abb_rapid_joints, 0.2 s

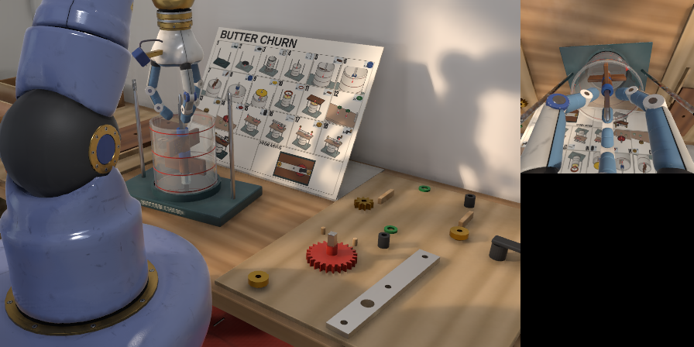R joints -17 28 22 96 -12 58 -24, 455 263 170, 0 0 -100, 39 92 0, 28, tips 0 -22 147, 19 11 147, -19 11 147. Torso joints 584. Base. Camera -221 -488 475, 70 59 -39, 64 -77 -1
MoveAbsJ [-17.3,28.2,21.5,96.4,-11.6,57.7,-24.5], vmax, fine, tool0;
g_MoveTo 28.5;
Set_thumb [0.0,-22.4,146.7];
Set_index [19.1,11.4,146.8];
Set_middle [-18.9,11.4,146.8];
Set_torso [584.0];
Set_base [0.0,0.0,0.0];

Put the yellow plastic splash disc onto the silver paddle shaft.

MoveAbsJ [-17.0,26.4,22.0,94.4,-10.7,61.4,-25.2], vmax, fine, tool0;
g_MoveTo 33.7;
Set_thumb [0.0,-26.4,146.7];
Set_index [23.1,13.4,146.8];
Set_middle [-22.9,13.4,146.8];
Set_base [0.0,-0.1,0.0];
